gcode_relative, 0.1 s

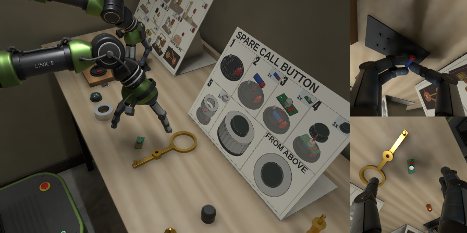R 457 -336 73, -2 2 -100, -75 66 3, 126, tips 0 -75 146, 12 74 147, -12 74 147. L 630 -4 20, 2 -25 -97, 93 35 -7, 1, tips 0 10 130, 12 -10 131, -12 -7 130. Base. Camera 202 -907 683, 39 62 -68, 84 -54 0

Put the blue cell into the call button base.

T2 G91 G1 X-0.6 Y0.9 Z1.8 A0.0 B0.1 C3.0 S0.4
